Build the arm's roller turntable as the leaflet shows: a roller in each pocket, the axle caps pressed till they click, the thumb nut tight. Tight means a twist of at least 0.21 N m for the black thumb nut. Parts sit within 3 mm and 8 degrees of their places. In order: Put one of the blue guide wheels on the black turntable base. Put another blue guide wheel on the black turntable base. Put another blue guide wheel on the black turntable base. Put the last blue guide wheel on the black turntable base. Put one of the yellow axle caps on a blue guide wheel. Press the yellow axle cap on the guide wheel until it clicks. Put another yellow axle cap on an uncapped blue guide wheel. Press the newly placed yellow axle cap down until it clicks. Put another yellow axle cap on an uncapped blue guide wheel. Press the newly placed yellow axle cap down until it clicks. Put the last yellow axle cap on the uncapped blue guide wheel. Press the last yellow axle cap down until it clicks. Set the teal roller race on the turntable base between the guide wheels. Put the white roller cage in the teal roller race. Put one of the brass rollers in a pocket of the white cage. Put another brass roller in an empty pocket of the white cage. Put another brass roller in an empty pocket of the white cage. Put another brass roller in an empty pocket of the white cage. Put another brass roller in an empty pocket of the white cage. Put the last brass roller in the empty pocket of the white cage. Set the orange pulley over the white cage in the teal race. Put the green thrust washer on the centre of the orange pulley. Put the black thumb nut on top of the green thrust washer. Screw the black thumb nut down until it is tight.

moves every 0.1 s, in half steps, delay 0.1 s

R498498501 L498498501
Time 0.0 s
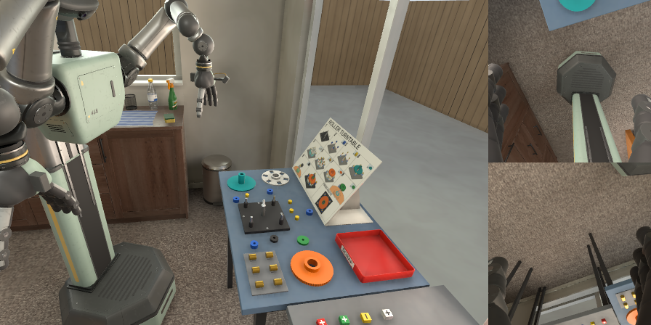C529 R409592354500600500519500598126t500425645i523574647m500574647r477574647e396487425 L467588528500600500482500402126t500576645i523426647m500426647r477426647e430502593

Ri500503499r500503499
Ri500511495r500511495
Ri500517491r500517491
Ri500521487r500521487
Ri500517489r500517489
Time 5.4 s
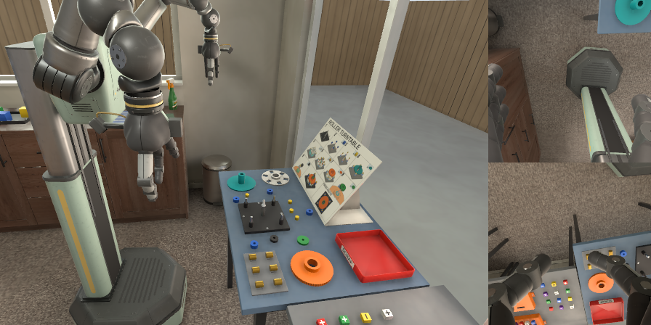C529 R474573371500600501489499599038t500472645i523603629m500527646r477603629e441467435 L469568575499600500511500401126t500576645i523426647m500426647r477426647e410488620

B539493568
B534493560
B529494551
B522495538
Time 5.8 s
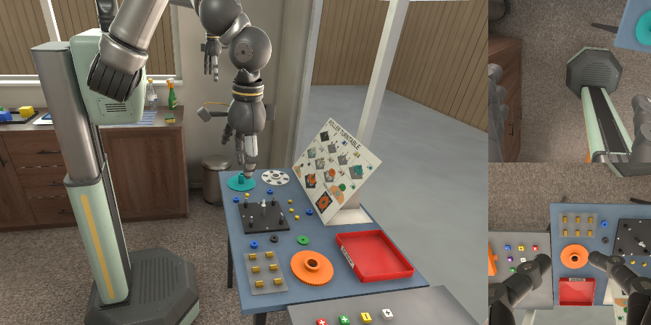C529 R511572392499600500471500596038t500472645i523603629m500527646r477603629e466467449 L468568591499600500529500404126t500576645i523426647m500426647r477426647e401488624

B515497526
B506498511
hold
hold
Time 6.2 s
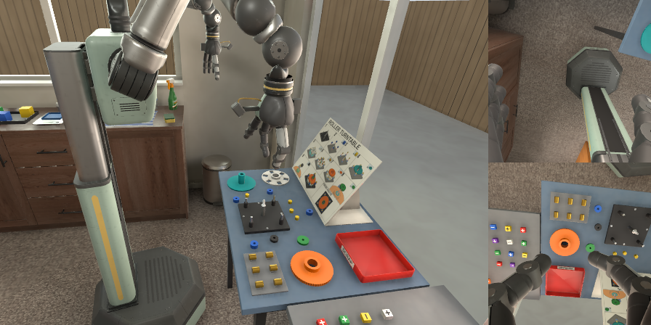C529 R519572398500600500466500594038t500472645i523603629m500527646r477603629e472466453 L467568595500600500534500406126t500576645i523426647m500426647r477426647e399488625

hold
hold
hold
R494484501494510512500
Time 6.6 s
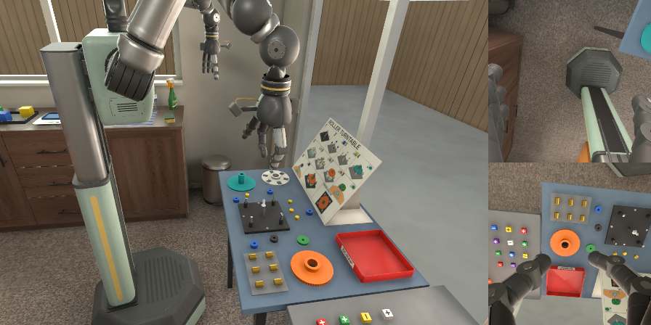C529 R519572398500600500466500594038t500472645i523603629m500527646r477603629e472467453 L467568595500600500534500406126t500576645i523426647m500426647r477426647e400488625

R482468500489518523500
R479464501484522527500
R480466501484522527500
R482466500484520527500
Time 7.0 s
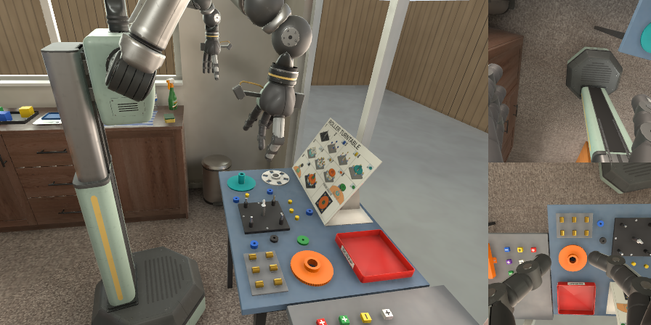C529 R515565397480598492481504598038t500472645i523603629m500527646r477603629e474468458 L467568595500600500534500406126t500576645i523426647m500426647r477426647e400488625

R482466500484520527500
R482466500482522527500
R482468500480522527500
R480466501479520526500
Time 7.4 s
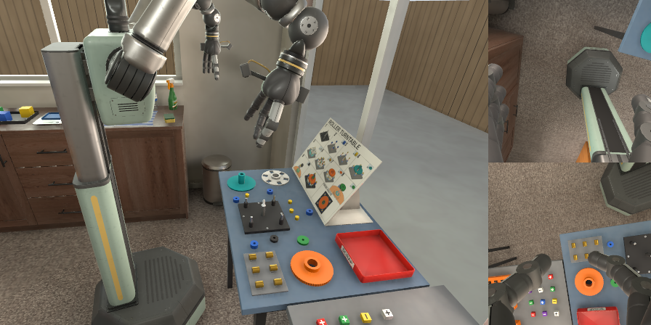C529 R511558397459590484495516599038t500472645i523603629m500527646r477603629e477471463 L467568595500600500534500406126t500576645i523426647m500426647r477426647e400488625

R480466501479518526500
R480468501479518526500
R482468500478520524500
R482468500476520523500
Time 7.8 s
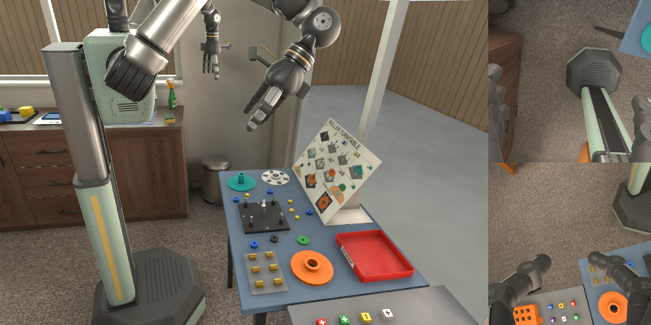C529 R507550398441577477505531595038t500472645i523603629m500527646r477603629e481476468 L467568595500600500534500406126t500576645i523426647m500426647r477426647e400488625

R481466498476518523500
R479466499476516523500
R480468501474516524500
R480468501474516524500
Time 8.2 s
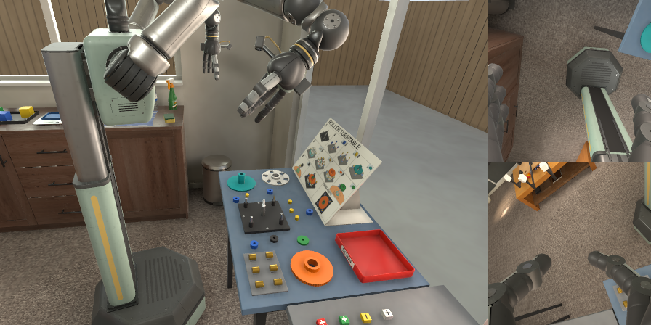C529 R503543398425561473510550586038t500472645i523603629m500527646r477603629e487485475 L467568595500600500534500406126t500576645i523426647m500426647r477426647e400488625

R480466501473516522500
R480466501471514523500
R480466501471514523500
R480466501472514520500
